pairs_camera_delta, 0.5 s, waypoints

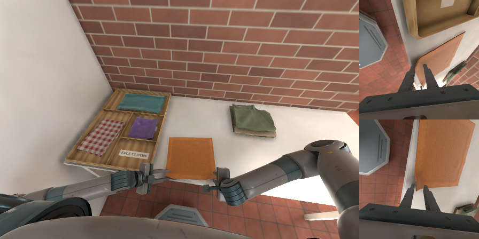R 196 314 706, 3 23 97, 6 -97 23, 30. L -72 305 712, 64 22 74, 6 -97 23, 30. Base. Head 8 50. Camera 1578, 0 -64 -77

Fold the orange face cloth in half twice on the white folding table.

R: position x=-1 y=-22 z=-30 rotation rx=-16.0 ry=-0.8 rz=+0.6 grip=+5 | L: position x=+0 y=-20 z=-30 rotation rx=-14.8 ry=-8.9 rz=+4.6 grip=+4 | base forward=+0 left=+0 turn_left=+0.0
